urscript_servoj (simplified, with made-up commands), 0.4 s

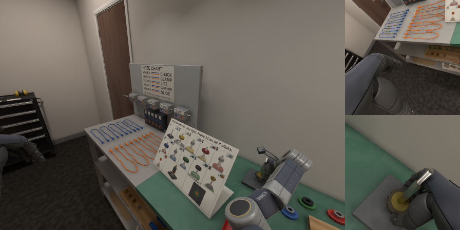R joints 9 67 60 59 -29 -70 -18, 626 -506 57, 16 20 -97, 79 -61 0, 32, tips 15 14 124, 15 79 125, 6 43 67, -10 40 59, -21 40 54. L joints 64 89 -32 100 76 -115 24, 429 341 332, 0 0 -100, -100 0 0, 96, tips 15 12 123, 21 -106 124, 4 -106 125, -13 -107 122, -28 -104 102. Torso joints 545. Base. Camera 127 -8 595, 93 -9 -37, -9 -100 0
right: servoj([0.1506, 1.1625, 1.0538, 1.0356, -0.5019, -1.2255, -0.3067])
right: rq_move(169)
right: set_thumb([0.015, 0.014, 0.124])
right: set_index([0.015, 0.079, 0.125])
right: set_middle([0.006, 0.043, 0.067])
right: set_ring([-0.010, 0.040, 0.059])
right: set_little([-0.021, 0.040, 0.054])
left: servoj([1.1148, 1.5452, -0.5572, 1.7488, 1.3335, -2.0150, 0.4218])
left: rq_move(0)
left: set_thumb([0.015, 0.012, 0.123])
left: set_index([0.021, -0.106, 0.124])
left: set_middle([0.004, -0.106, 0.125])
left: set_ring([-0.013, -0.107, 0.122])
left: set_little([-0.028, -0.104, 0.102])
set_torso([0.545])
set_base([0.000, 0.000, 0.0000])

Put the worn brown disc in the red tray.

right: servoj([0.1538, 1.1862, 1.0391, 1.0443, -0.5140, -1.2557, -0.2990])
right: rq_move(209)
right: set_thumb([0.017, 0.038, 0.119])
right: set_index([0.018, 0.054, 0.121])
right: set_middle([0.006, 0.043, 0.064])
right: set_ring([-0.010, 0.040, 0.058])
right: set_little([-0.021, 0.041, 0.052])
set_base([0.000, 0.000, 0.0002])
